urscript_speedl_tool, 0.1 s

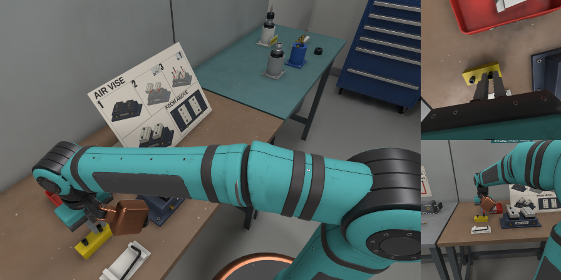R -285 614 335, 0 100 0, 61 0 79, 12. Camera 1525, 0 68 73, 100 0 0

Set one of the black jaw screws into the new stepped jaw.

speedl(in_tool([0.003, 0.099, -0.142, 0.00, 0.00, 0.00]), a=5)
rq_move(255)
